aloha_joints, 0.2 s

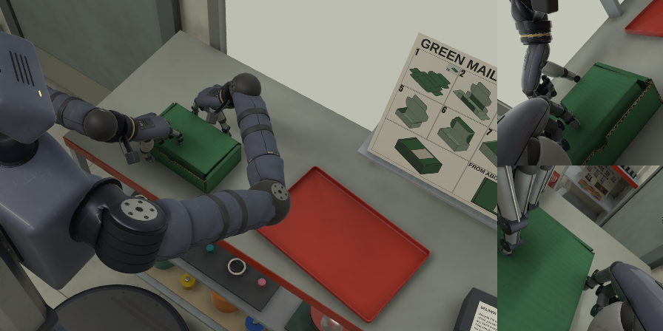R joints 57 20 -66 75 -97 64 134, 551 -1 56, 0 0 -100, 4 100 0, 68, tips 15 -13 123, 16 97 126, 6 43 74, -10 40 66, -21 39 60. L joints 40 33 -77 132 7 -85 65, 399 24 82, 13 -5 -99, -93 34 -13, 42, tips 15 -10 125, 15 -89 124, 7 -43 74, -10 -41 66, -21 -39 59. Torso joints 735. Base. Camera -230 -676 1370, 46 32 -83, 58 -81 1
[0.704, 0.570, -1.335, 2.300, 0.130, -1.490, 1.131, 0.43, 0.015, -0.010, 0.125, 0.015, -0.089, 0.124, 0.007, -0.043, 0.074, -0.010, -0.041, 0.066, -0.021, -0.039, 0.059, 0.995, 0.357, -1.147, 1.310, -1.690, 1.122, 2.344, 0.71, 0.015, -0.013, 0.123, 0.016, 0.097, 0.126, 0.006, 0.043, 0.074, -0.010, 0.040, 0.066, -0.021, 0.039, 0.060, 0.735, 0.000, 0.000, 0.000]

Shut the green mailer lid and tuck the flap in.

[0.717, 0.549, -1.318, 2.270, 0.226, -1.525, 1.107, 0.43, 0.015, -0.008, 0.124, 0.015, -0.086, 0.125, 0.007, -0.043, 0.074, -0.010, -0.041, 0.066, -0.021, -0.039, 0.058, 0.995, 0.357, -1.147, 1.311, -1.691, 1.122, 2.345, 0.74, 0.015, -0.012, 0.123, 0.015, 0.105, 0.124, 0.006, 0.043, 0.073, -0.010, 0.040, 0.066, -0.021, 0.039, 0.059, 0.735, 0.000, 0.000, 0.000]
